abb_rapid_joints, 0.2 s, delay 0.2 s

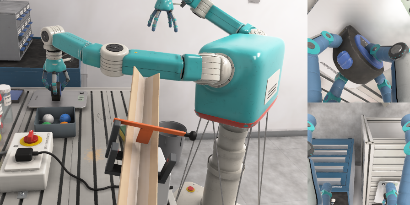R joints 116 25 -53 73 106 -115 -10, 419 2 287, 0 0 -100, 0 100 0, 126, tips 0 -73 123, 72 0 123, 0 72 123, -72 0 123. L joints 82 56 -58 42 -97 97 -132, 609 469 63, 0 0 -100, -71 -71 0, 26, tips 0 21 122, 37 0 123, 0 -19 123, -38 0 123. Torso joints 306. Camera -335 1240 558, 48 -78 -41, -83 -55 8
T_ROB_R: MoveAbsJ [115.6,24.7,-53.3,72.8,105.8,-115.4,-9.6], vmax, fine, tool0;
T_ROB_R: g_MoveTo 126.1;
T_ROB_R: Set_thumb [0.0,-72.5,123.2];
T_ROB_R: Set_index [72.4,0.0,123.3];
T_ROB_R: Set_middle [0.0,72.4,123.3];
T_ROB_R: Set_ring [-72.4,0.0,123.3];
T_ROB_L: MoveAbsJ [81.9,56.2,-58.0,42.4,-97.2,97.3,-132.3], vmax, fine, tool0;
T_ROB_L: g_MoveTo 25.9;
T_ROB_L: Set_thumb [0.0,20.6,122.2];
T_ROB_L: Set_index [36.8,0.0,122.6];
T_ROB_L: Set_middle [0.0,-18.8,122.7];
T_ROB_L: Set_ring [-38.0,0.0,122.6];
Set_torso [306.3];

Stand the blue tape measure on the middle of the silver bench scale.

T_ROB_L: MoveAbsJ [81.6,56.2,-58.1,42.5,-97.2,97.1,-132.3], vmax, fine, tool0;
T_ROB_L: g_MoveTo 11.1;
T_ROB_L: Set_thumb [0.0,2.5,113.1];
T_ROB_L: Set_index [7.8,-2.0,112.6];
T_ROB_L: Set_middle [0.0,8.2,106.7];
T_ROB_L: Set_ring [-9.0,-2.0,112.6];
